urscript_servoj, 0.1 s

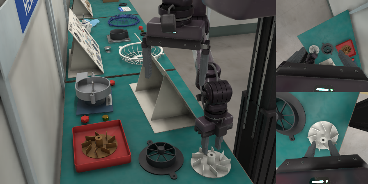R joints 1 4 -75 84 -11 -80 -13, 162 115 854, 0 0 -100, -99 -17 0, 40. L joints 130 62 -124 136 -79 14 -145, 344 238 1208, 0 0 -100, 82 -57 0, 110. Torso joints 945. Base. Camera 562 795 1514, -20 -84 -50, -97 26 -4
servoj([0.0194, 0.0729, -1.3107, 1.4634, -0.1982, -1.3961, -0.2304]) # right
rq_move(162) # right
servoj([2.2698, 1.0779, -2.1589, 2.3709, -1.3777, 0.2455, -2.5297]) # left
rq_move(0) # left
set_torso([0.945])
set_base([0.000, 0.000, 0.0000])

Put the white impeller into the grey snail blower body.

servoj([0.0192, 0.0684, -1.3225, 1.4512, -0.1821, -1.3887, -0.2137]) # right
servoj([2.2691, 1.0760, -2.1583, 2.3706, -1.3768, 0.2459, -2.5284]) # left
set_base([0.000, 0.000, 0.0001])
